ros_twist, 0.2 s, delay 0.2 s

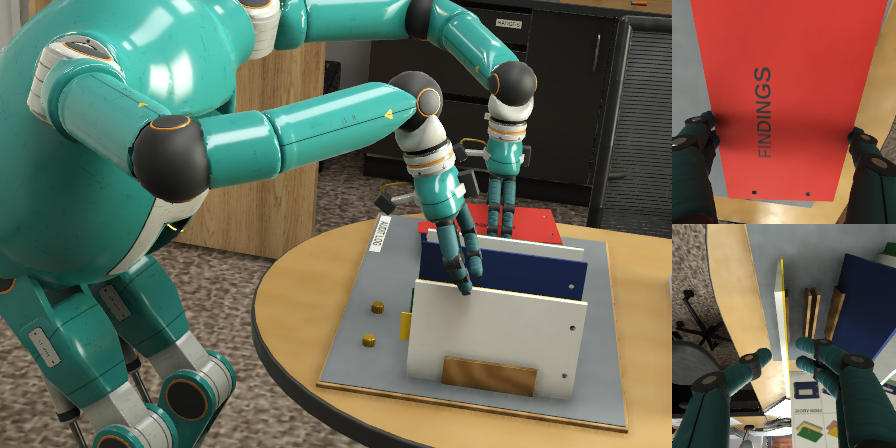R 628 -164 902, 36 9 -93, -24 97 0, 26, tips 0 -22 145, 12 21 147, -12 20 146. L 547 267 795, 0 -1 -100, -37 93 -1, 126, tips 0 76 145, 12 -76 145, -12 -76 145. Base. Camera 971 -1397 1521, -36 84 -40, 91 42 6

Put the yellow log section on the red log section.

right_twist: {linear: {x: 0.019, y: 0.002, z: -0.059}, angular: {x: 0.00, y: 0.00, z: 0.00}}
right_gripper: {position: 0.016}
right_thumb: {thumb_x: 0.000, thumb_y: 0.005, thumb_z: 0.000}
right_index: {index_x: 0.000, index_y: -0.005, index_z: 0.000}
right_middle: {middle_x: 0.000, middle_y: -0.005, middle_z: 0.000}
left_twist: {linear: {x: 0.008, y: -0.003, z: -0.003}, angular: {x: 0.00, y: 0.00, z: 0.00}}
left_gripper: {position: 0.120}
left_thumb: {thumb_x: 0.000, thumb_y: 0.000, thumb_z: 0.000}
left_index: {index_x: 0.000, index_y: 0.000, index_z: 0.000}
left_middle: {middle_x: 0.000, middle_y: 0.000, middle_z: 0.000}
cmd_vel: {linear: {x: 0.000, y: 0.000}, angular: {z: 0.00}}
